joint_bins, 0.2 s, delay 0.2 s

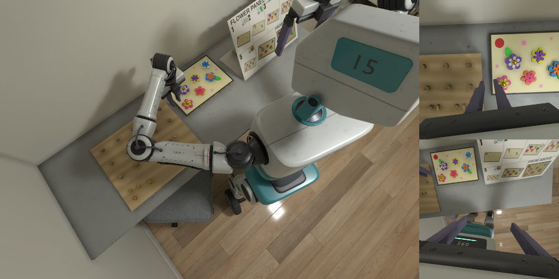R joints 140 25 -81 90 140 -115 81, 290 -93 373, 0 0 -100, 0 -100 0, 128. L joints 86 62 -73 103 -89 103 -118, 450 330 75, 1 0 -100, 37 -93 1, 26. Torso joints 383. Base. Camera -86 390 930, 33 -13 -94, -43 -90 -2

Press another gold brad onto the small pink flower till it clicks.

128 128 128 128 128 128 128 255 124 159 132 145 133 125 131 52 128 128 128 128
